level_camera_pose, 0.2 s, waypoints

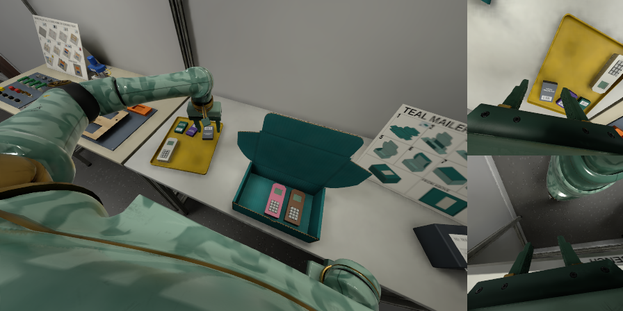R 253 592 -27, 16 99 3, -90 14 42, 50. L -98 460 450, 1 100 9, -100 1 2, 65. Base. Head 24 55. Camera 1444, 0 82 57, 100 0 0
R563648243516599503410514542050 L475615362501600509400501502065 B500500500 E500500

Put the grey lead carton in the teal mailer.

L472618372500599512400501498065 E499500
